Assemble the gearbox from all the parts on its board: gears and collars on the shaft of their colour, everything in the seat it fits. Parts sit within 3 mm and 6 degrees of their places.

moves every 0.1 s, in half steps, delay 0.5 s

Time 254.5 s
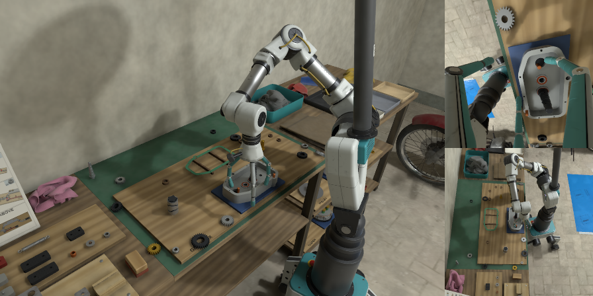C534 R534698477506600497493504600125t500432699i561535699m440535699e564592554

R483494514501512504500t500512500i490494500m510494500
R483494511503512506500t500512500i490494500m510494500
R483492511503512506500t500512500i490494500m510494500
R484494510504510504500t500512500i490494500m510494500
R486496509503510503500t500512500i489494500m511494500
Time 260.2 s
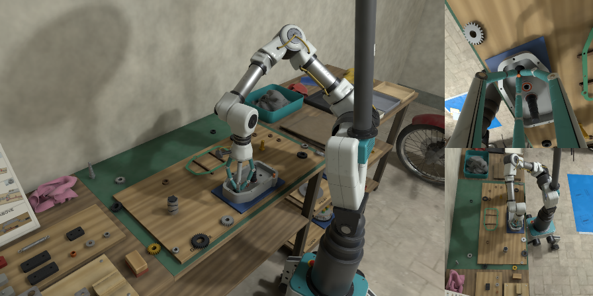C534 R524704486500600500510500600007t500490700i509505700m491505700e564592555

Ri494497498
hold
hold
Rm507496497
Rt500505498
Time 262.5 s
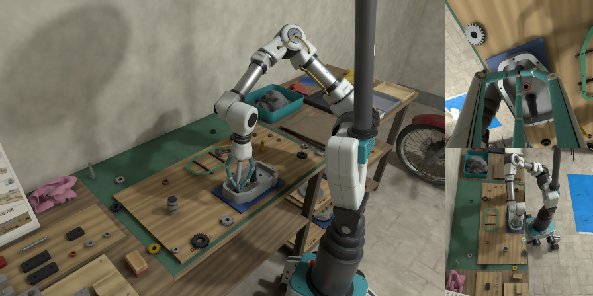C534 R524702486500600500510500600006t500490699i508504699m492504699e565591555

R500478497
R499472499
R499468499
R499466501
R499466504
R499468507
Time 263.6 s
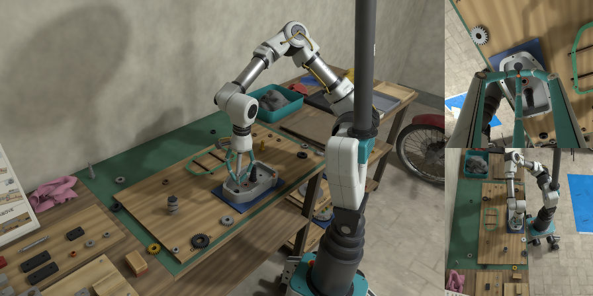C534 R523695487500600500510500600006t500490699i508504699m492504699e567589557

R492502531
R490504533501500499500
R490502533
R490500533i492495496m508494497
R490500530503500500500
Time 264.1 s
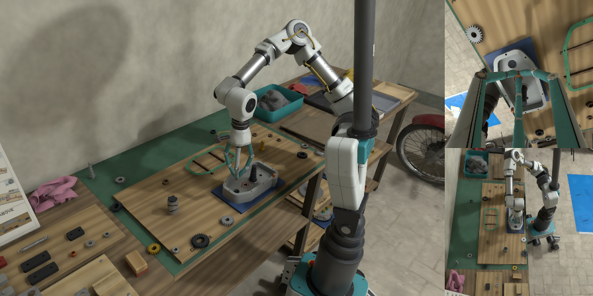C534 R522692491500600500510500600006t500490699i508504699m492504699e570588560

R493502527
R493504521
R496506513
R497508506
R499506501
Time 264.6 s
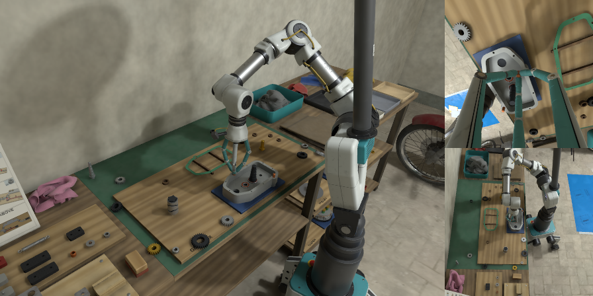C534 R520693499501600501510499600006t500490699i508504699m492504699e571590564

hold
Ri493495497
hold
hold
R500498497499500499500
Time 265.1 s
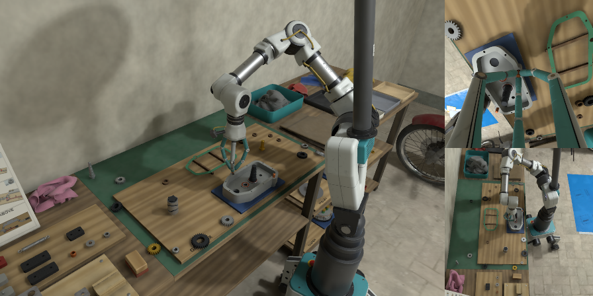C534 R519694503501600502510498599006t500490699i507504699m491504699e572591566

R501498499499500496500
R501498499497500494500
R501498499497500494500
hold
hold
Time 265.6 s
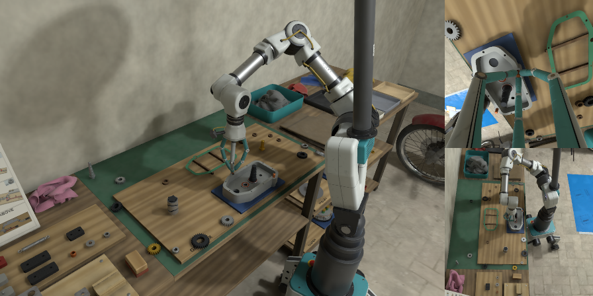C534 R519695503501600502510498599006t500490699i508503699m492504699e571591567

R501500496
hold
hold
hold
R501498499
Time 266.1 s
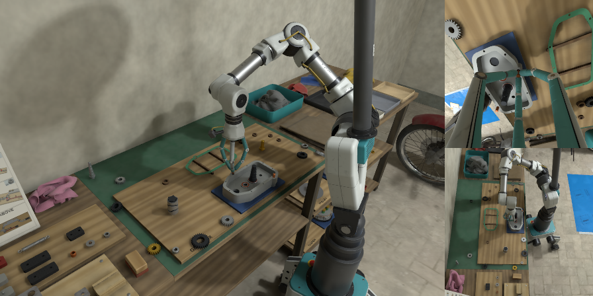C534 R519695503504600500510500600006t500490699i508503699m492504699e571593568

hold
Ri493496498
R501500499
R501502496
hold
R500502497
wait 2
R500502497
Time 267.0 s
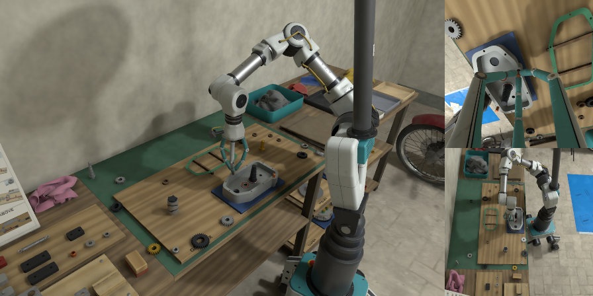C534 R519695503504600500510500600006t500490699i508504699m492504699e571593568

hold
R501504496
R500502497e499500499
hold
hold
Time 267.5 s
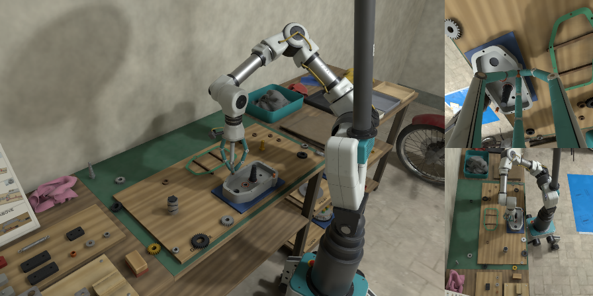C534 R519696503504600500510500600006t500490699i508504699m492504699e570593568

hold
R501500499
hold
R501500499
R500502497
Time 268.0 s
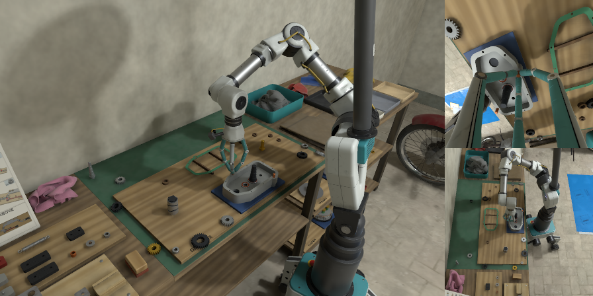C534 R519696503504600500510500600006t500490699i508504699m492504699e570593567

hold
R501504496
hold
R503504497
hold
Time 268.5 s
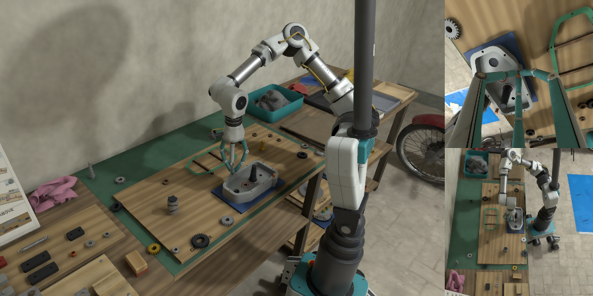C534 R519697503504600500510500600006t500490699i508504699m492504699e570593567

R500502497
R500502497
R501502499
R501502499
R501504499
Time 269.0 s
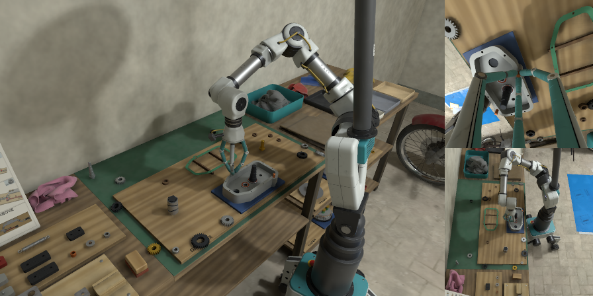C534 R519698503504600500510500600006t500490699i508504699m492504699e570593567

hold
hold
hold
hold
R499502499
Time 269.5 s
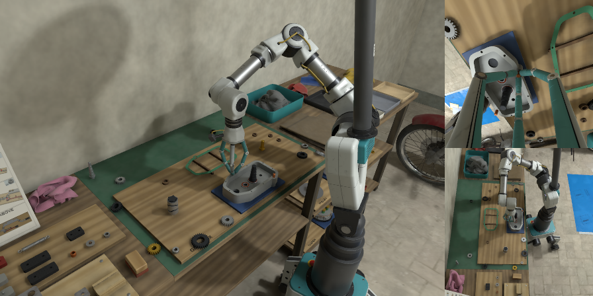C534 R519698503504600500510500600006t500490699i508504699m492504699e570594567

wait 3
R500504497
hold
hold
R501500499t500503500i496498499m504498499
Rt500499500i500500501m501500500
R501498499i501500500m499500500
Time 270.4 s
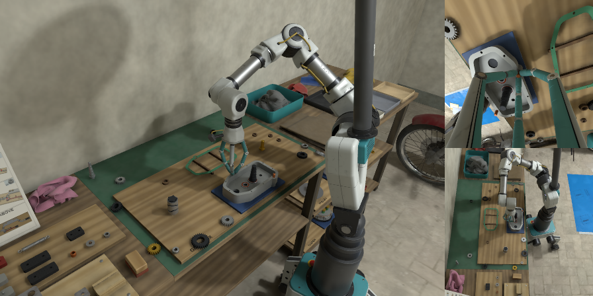C534 R519698503504600500510500600006t500490699i508504699m492504699e569594567

Rt500499500i501501500m499501500
Rt500498500i502501500m498501500
Rt500497500i503502500m498501500
Rt500494500i506504500m495503500
hold
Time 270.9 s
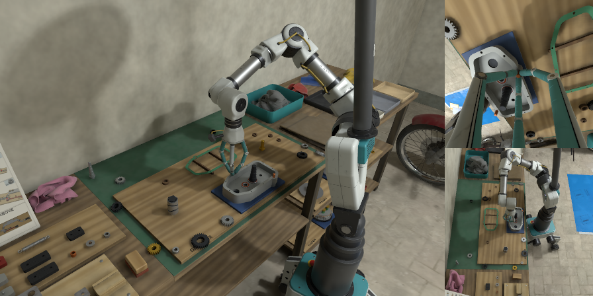C534 R519698503504600500510500600006t500490699i508504699m491504699e569594567

Rm497503500
hold
R500494497i501501500
R501484496
R497466497
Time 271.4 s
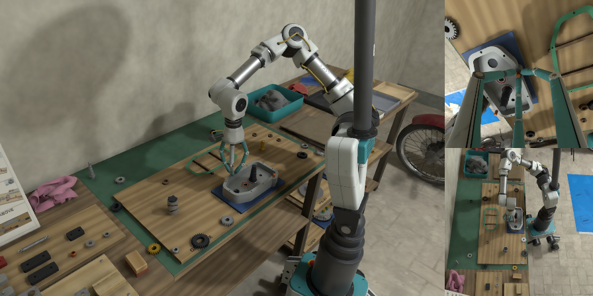C534 R519698503504600500510500600016t500485699i512506700m487506700e569594567

R494448500
R490428513e524482507
R489412528e531478514
R486412548500496500500e537482525
R485424566500492500500
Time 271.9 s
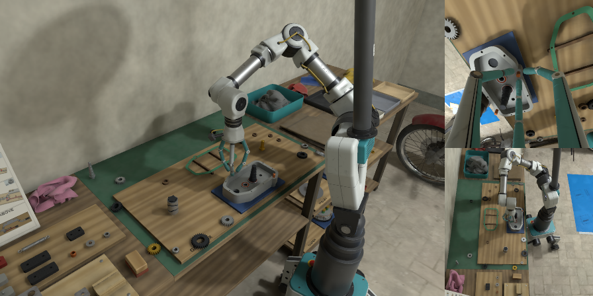C534 R519698503504600500510500600023t500482699i516509700m484509700e570594567

R479448583501486501500
R473470600501478501500
R469484610503474503500
R468488615503472503500e523528554
R469490613503472503500e523526548
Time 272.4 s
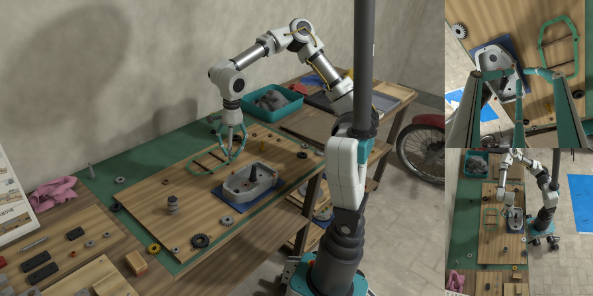C534 R517683508504600500509500600024t500482699i516509700m484509700e575589569

R472490610503472503500e521526544
R472492610503472503500e520528542
R469492610503470503500e516530538
R468488609503470503500e513530535
R470484609501472504500e513528533
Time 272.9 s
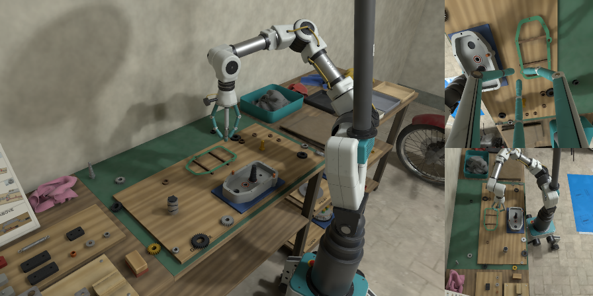C534 R510676531502600501492500600024t500482699i516509700m484509700e582593580

R473484609503472506500
R475488610503472506500
R476490603503472503500
R476492589503476503500
R480494574503480503500
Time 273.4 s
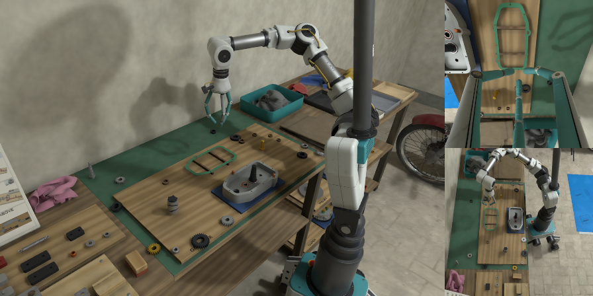C534 R504674556500600502471498596024t500482699i516509700m484509700e586598589

R486494557503486503500
R490496541501490501500
R492496528501492501500
R494496520
R497496511
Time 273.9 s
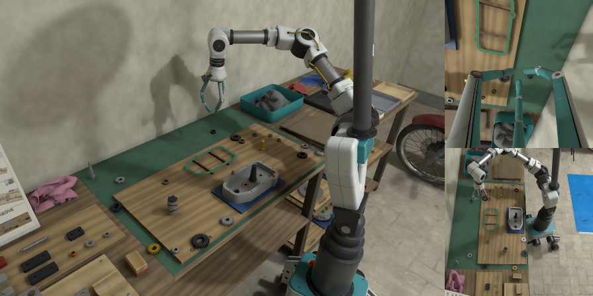C534 R498672578496600502453497588024t500482699i516509700m484509700e588604595

R500496506
hold
hold
hold
B500502500
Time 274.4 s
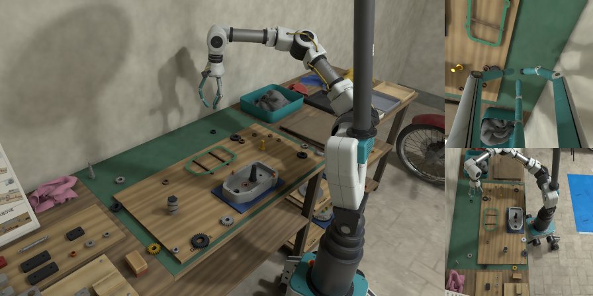C534 R496672586495600502447496585024t500482699i516509700m484509700e588606596

B501506499
B502512498
B503519497
B504525496
B505531494
B506536493
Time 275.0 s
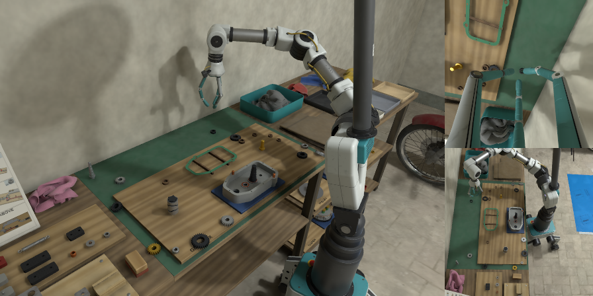C534 R496672587495600502447496585024t500482699i516509700m484509700e588606596

B507542493
B508547492
B509551491
B510555490
B511559489
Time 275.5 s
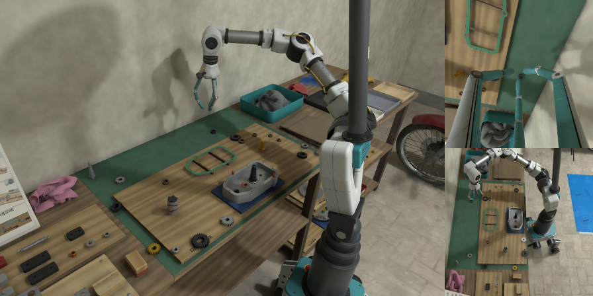C534 R491672581495600502448496585024t500482699i516509700m484509700e582606587

B511563489
B511566489
B512568488
B513570487
B512571487
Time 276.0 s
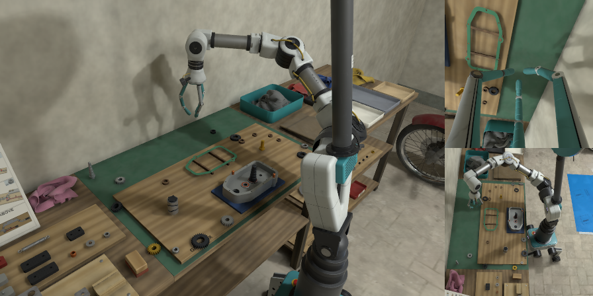C534 R478672566495600502451495587024t500482699i516509700m484509700e568606569

B512571488
B513571488
B513571487
B512570487
B512568488
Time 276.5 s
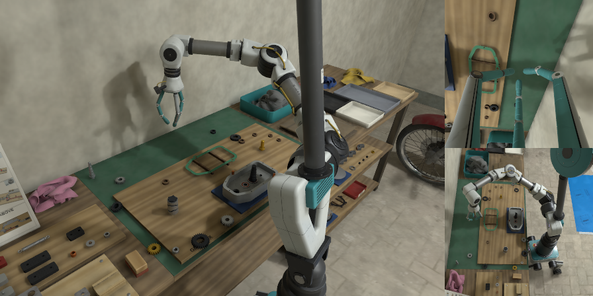C534 R456672543495600503455495589024t500482699i516509700m484509700e548606544

B511566489
B511563489
B511560489
B510556490
B509552491
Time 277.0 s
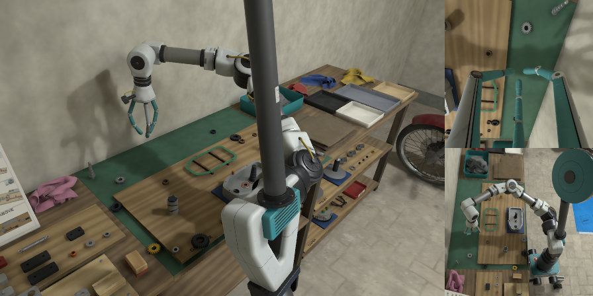C534 R436672524496600503459496591024t500482699i516509700m484509700e526606518

B508547492
B507542493
B506536493
B505531494
B504525496
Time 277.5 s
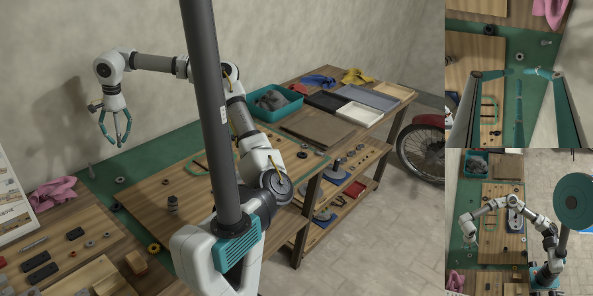C534 R415672506496600503463495593024t500482699i516509700m484509700e505606497

B503519497
B502513498
B501506499
hold
hold
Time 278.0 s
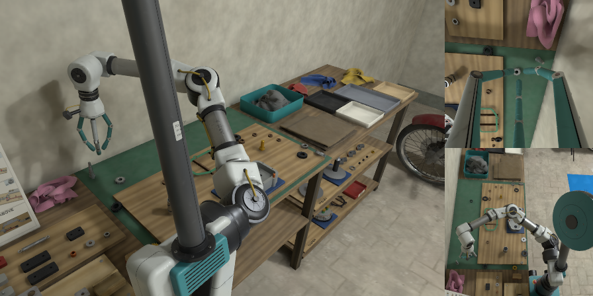C534 R399672493496600503466495594024t500482699i516509700m484509700e492606483

R500502503
R494508506
R486514511
R480522520
R476532530
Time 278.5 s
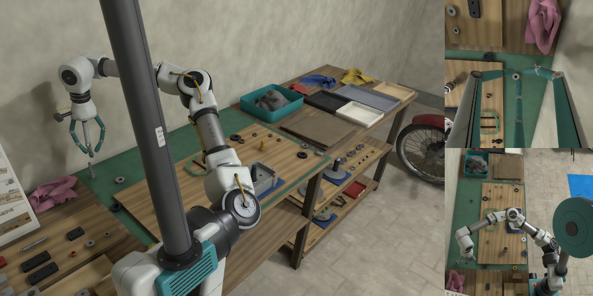C534 R395672490496600503466495594024t500482699i516509700m484509700e488606480

R472538540
R469540542
R466538542
R465540544
R465540544
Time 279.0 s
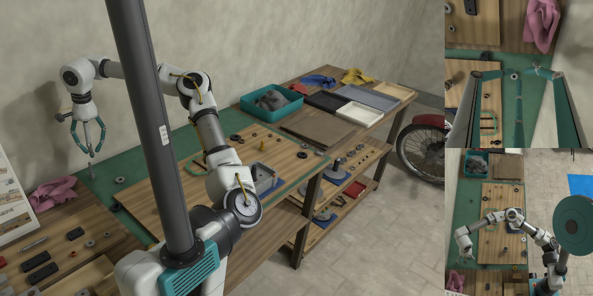C534 R394674493496600503466496594024t500482699i516509700m484509700e486608480

R470540535
R477536525
R486528514
R490522510
R493518504
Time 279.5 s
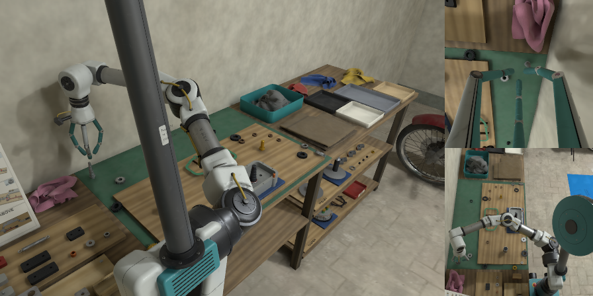C534 R388683502496600503466496594024t500482699i516509700m484509700e478615480

R494512500
R497506497
R499502499
hold
R500500497500502500500
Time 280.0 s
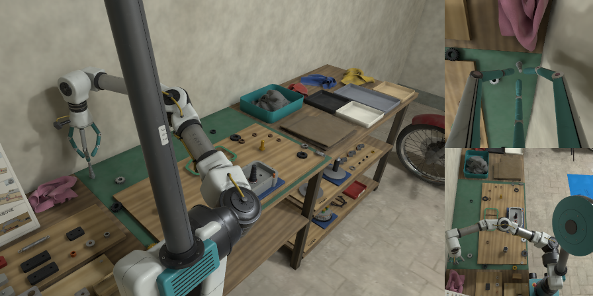C534 R383690508496600503466496594024t500482699i516509700m484509700e471621479

hold
hold
hold
hold
hold
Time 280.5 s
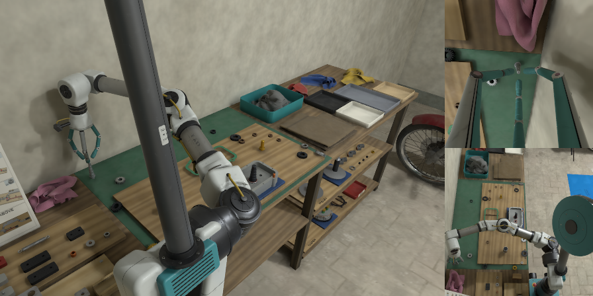C534 R382692509496600503466496594024t500482699i516509700m484509700e470623479

R501496496
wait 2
R500498497
Ri499499500m501499500
R500504500i499500500
R500508500
R501510501
R501510499m499500500
R503508497
R501508496
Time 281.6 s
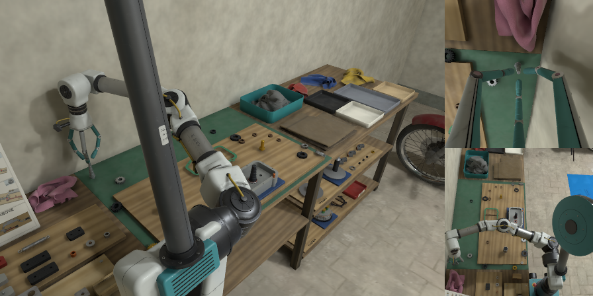C534 R382693509496600503467496594023t500482699i516509700m485509700e470623479

R500510497
R500510497
R500510497
R500508497
R501506496
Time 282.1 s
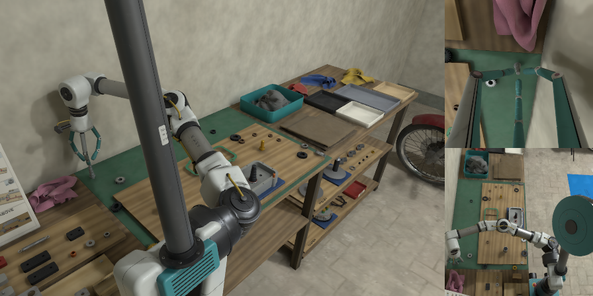C534 R382695509496600503467496594023t500482699i515509700m485508700e470624479

R501504496
R501502496
hold
hold
hold
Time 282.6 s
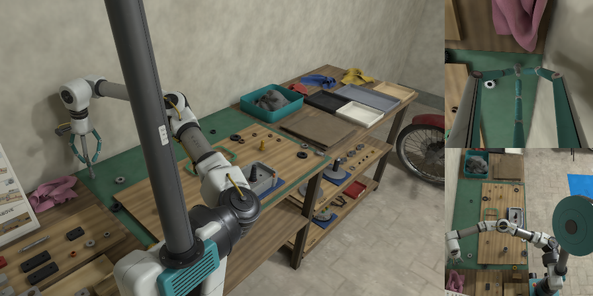C534 R382698509496600503467496594023t500482699i515509700m485509700e470625480

Rt500502501i497498500m503499500
Rt500504501i495497500m505498500
Rt500505500i495497500m505498500
Rt500506500i495497500m505497500
Rt500506500i495497500m505497500
Rt500505500i495497500m505497500
